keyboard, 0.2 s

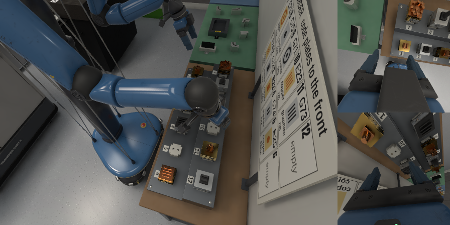R 117 513 320, 29 91 29, -70 0 71, 80. L 71 515 744, 41 90 -12, -29 0 -96, 80. Base. Camera 685, -6 83 56, 100 7 0

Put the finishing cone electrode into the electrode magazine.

R> a11 f5 s44 q12
